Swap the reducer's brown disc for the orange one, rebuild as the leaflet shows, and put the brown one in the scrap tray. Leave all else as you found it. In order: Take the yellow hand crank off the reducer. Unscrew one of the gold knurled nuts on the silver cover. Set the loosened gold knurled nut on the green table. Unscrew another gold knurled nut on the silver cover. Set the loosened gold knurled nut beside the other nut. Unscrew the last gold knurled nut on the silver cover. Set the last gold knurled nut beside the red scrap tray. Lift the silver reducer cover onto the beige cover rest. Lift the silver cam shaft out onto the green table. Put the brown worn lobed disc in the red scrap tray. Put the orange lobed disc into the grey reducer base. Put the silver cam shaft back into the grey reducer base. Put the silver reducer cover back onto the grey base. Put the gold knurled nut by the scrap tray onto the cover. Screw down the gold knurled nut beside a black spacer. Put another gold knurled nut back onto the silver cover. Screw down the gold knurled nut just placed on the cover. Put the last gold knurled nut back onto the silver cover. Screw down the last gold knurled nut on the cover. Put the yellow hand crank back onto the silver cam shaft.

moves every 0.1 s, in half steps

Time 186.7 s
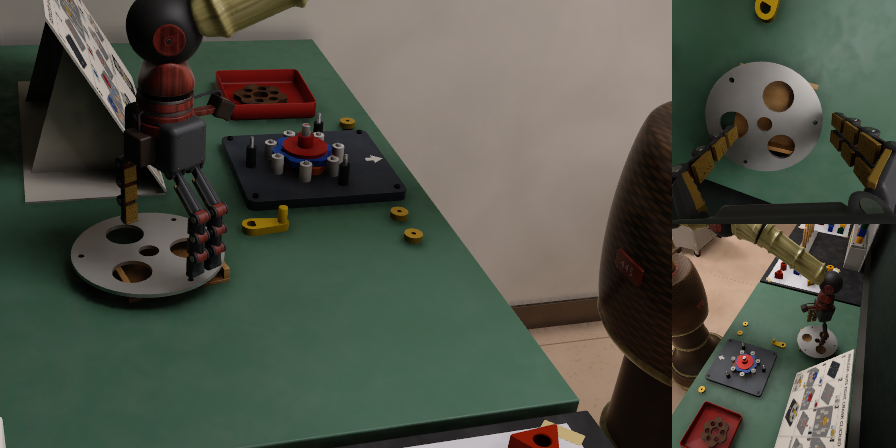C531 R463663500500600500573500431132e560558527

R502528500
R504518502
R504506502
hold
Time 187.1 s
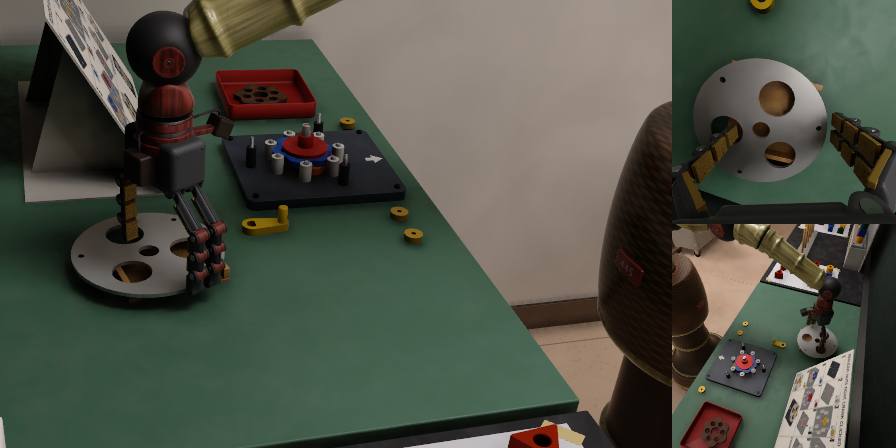C531 R463668500500600500573500431132e559561527

hold
R504496502500500500480
hold
hold
hold
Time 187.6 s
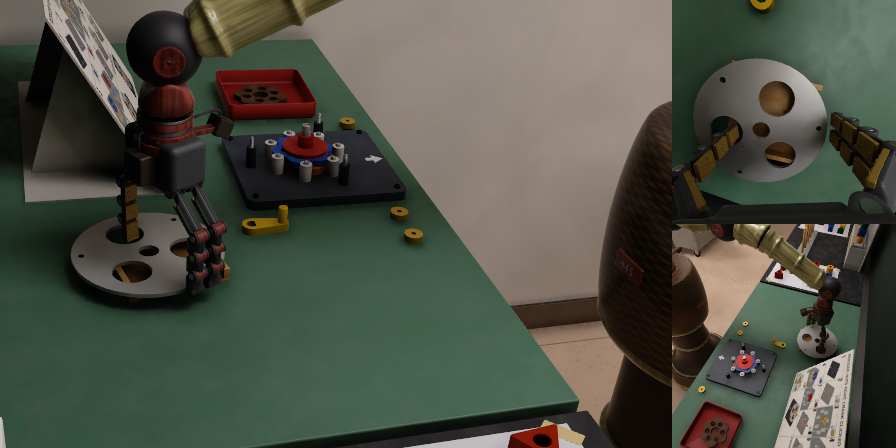C531 R463668500500600500573500431128e559561526

hold
hold
hold
hold
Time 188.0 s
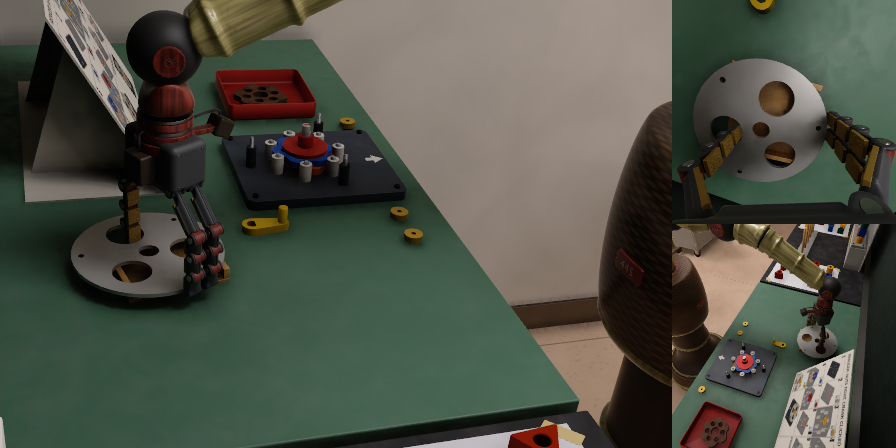C531 R463668500500600500573500431121e559561526

hold
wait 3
R502486500
R502472500
R502446502
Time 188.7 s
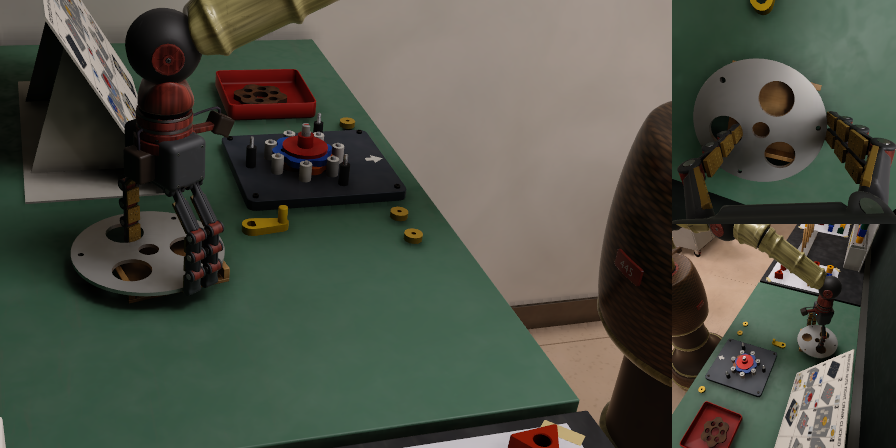C531 R463666499501600500573499431120e559560527

R504424504
R507412509
R513420515
R523446534
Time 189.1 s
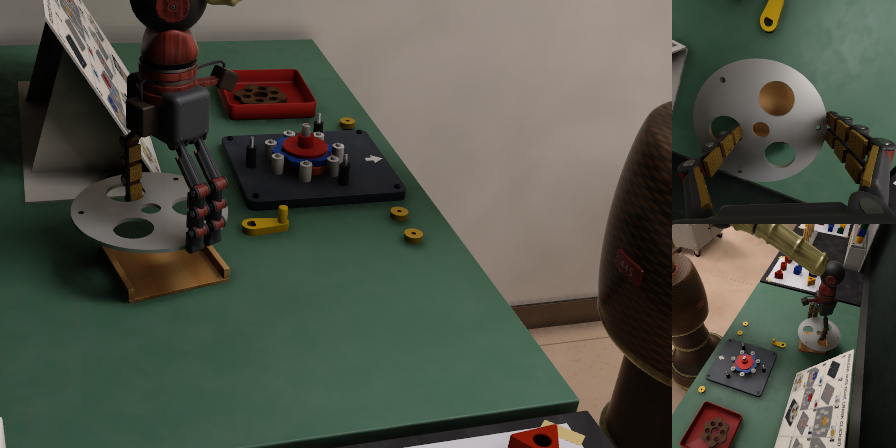C531 R464651501500600499573500431120e562550528

R537472555
R552488579
R558490591
R564492596
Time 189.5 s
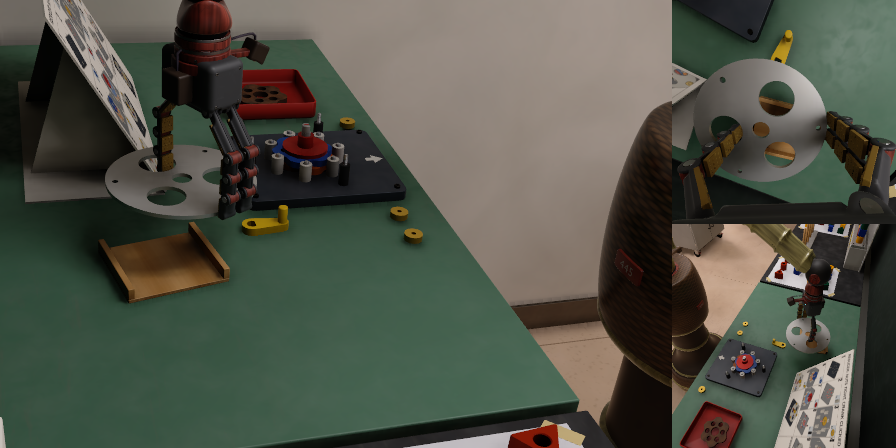C531 R471648513500600499573500431120e569535536

R564494596
R562494596
R562496594
R562496594
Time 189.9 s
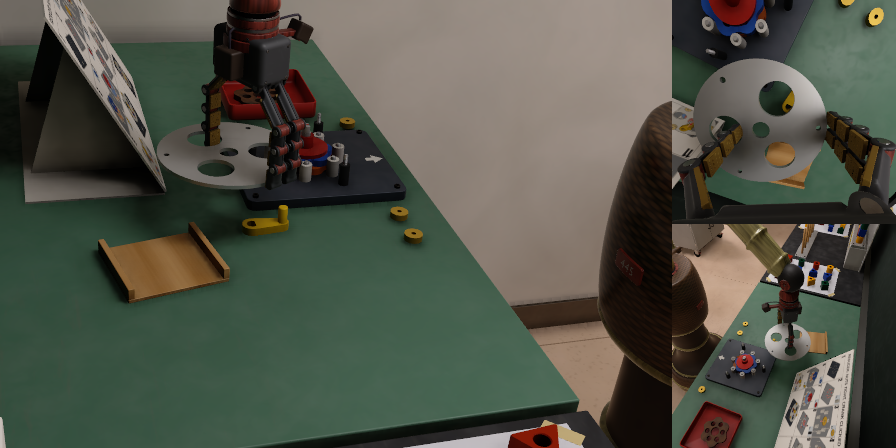C531 R485648535500600499573500431120e576524546

R564494594
R564492594
R564494594
R562496592
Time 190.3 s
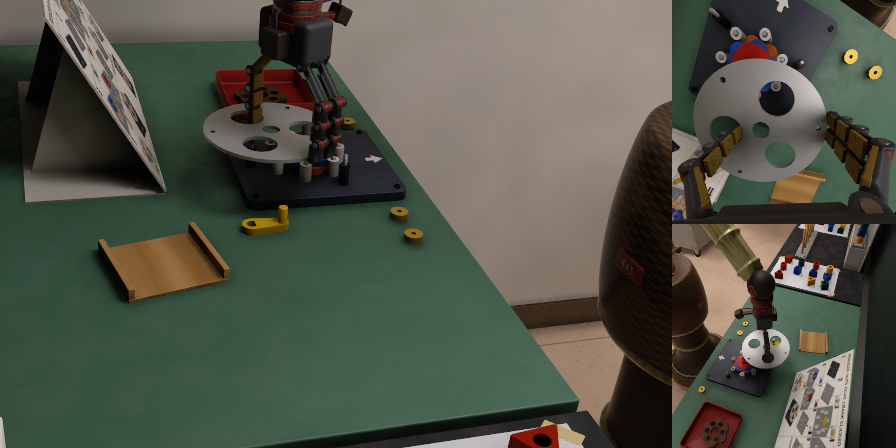C531 R498648555500600499573499431120e584516555

R557496587
R548498570
R536500553
R524508528
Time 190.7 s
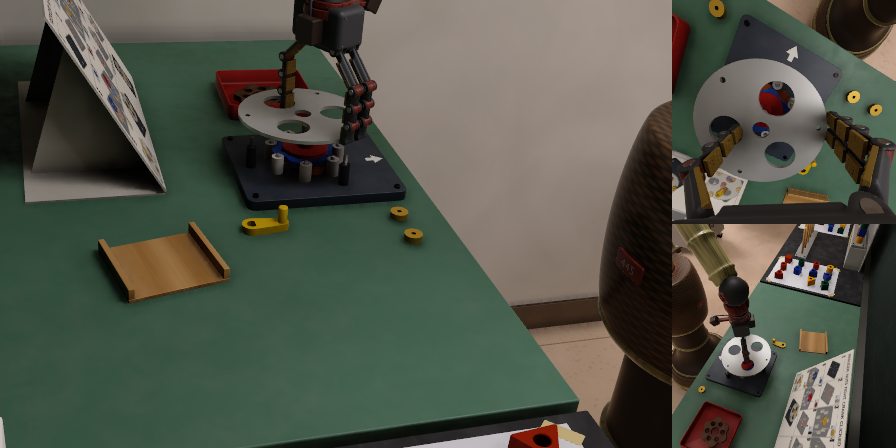C531 R508649571500600499573499431120e589513563

R511514511
R504510500
hold
hold
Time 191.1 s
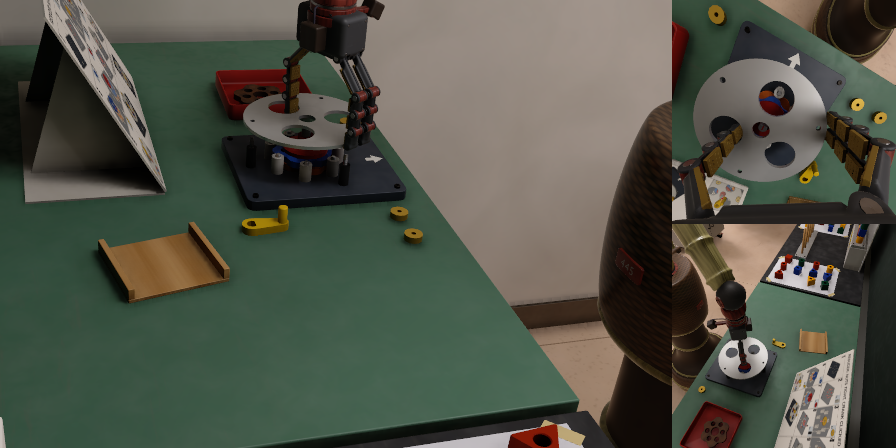C531 R509652572500600500573499431120e589514563

hold
hold
hold
hold
R502494496
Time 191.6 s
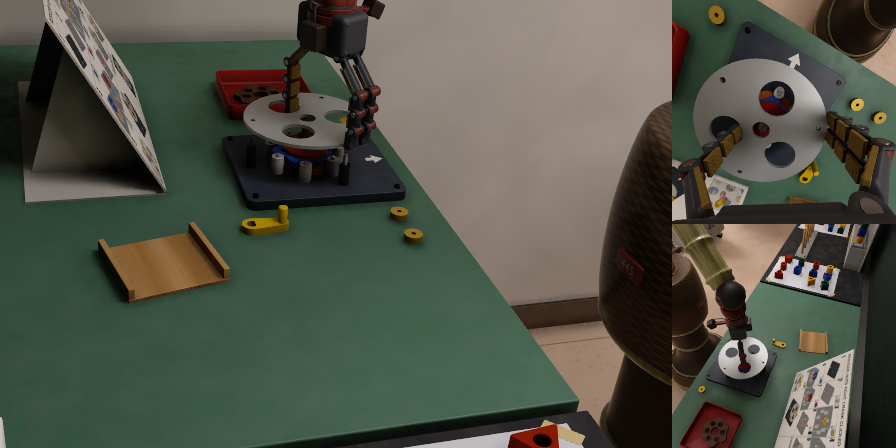C531 R509651572500600499572499431120e589514563

R502494496502498502500
hold
hold
hold
R502496500
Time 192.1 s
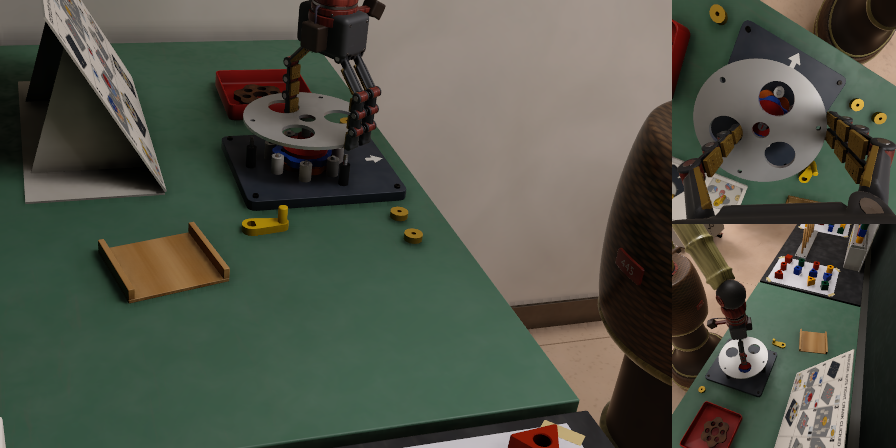C531 R509651572500600500573500432120e589513563

R502500500500502500500
R502504498
R502506498
R502506498
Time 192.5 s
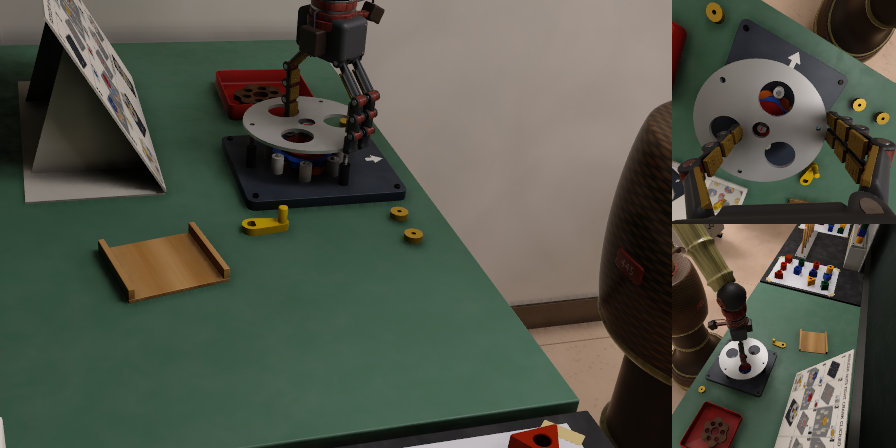C531 R509653572500600500572500431120e588514563

R502504498
R502504498
R502506500
R504506500
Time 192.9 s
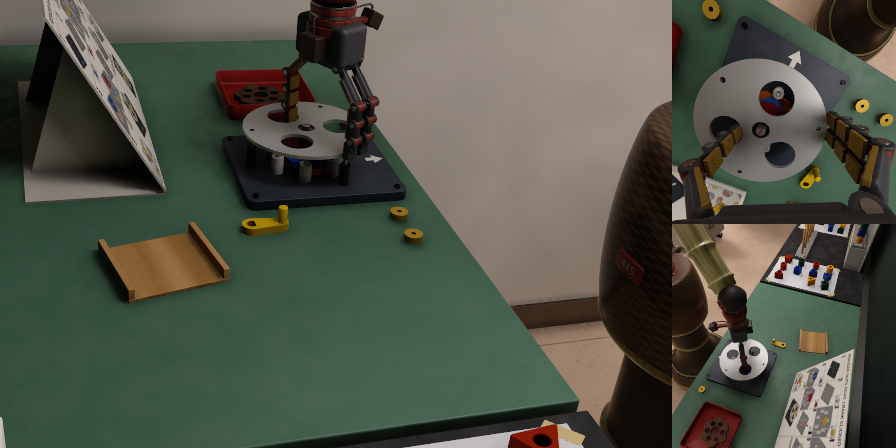C531 R509656572500600500573500431120e587515563

R502506498
R502504498
R502504498
R502504500
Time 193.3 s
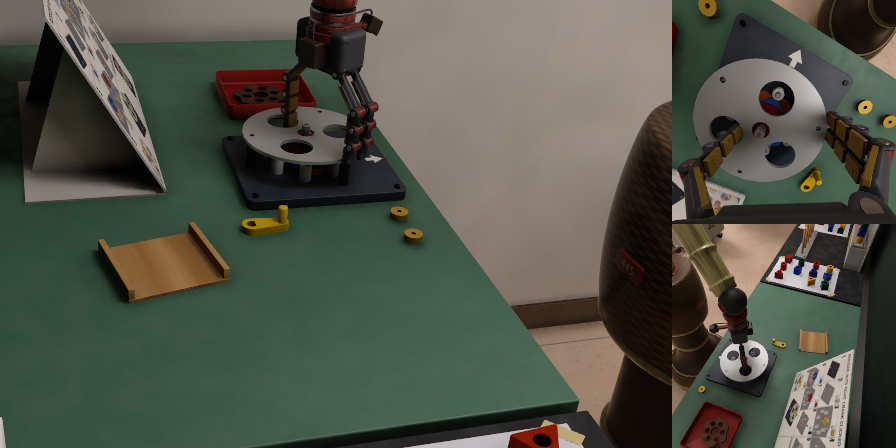C531 R509658572500600500573500431120e586517563

R502506498
R502506498
R502506498
R502504500
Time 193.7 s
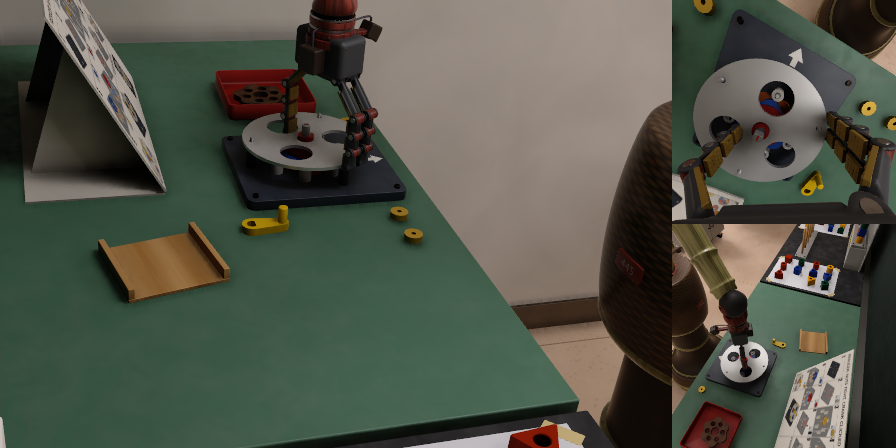C531 R509660572500600500573500431120e585518563

R502504500
R502502498
hold
hold
R504498498500500500515
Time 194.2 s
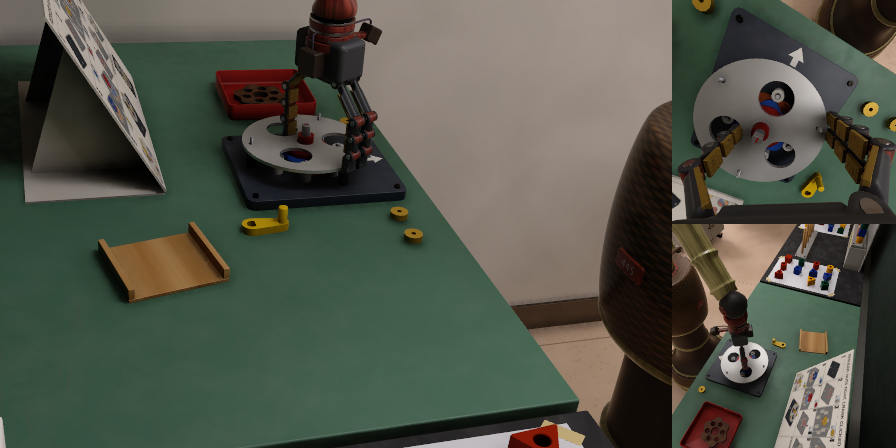C531 R509661572500600500573500431120e585519564

hold
hold
hold
hold
R502496500
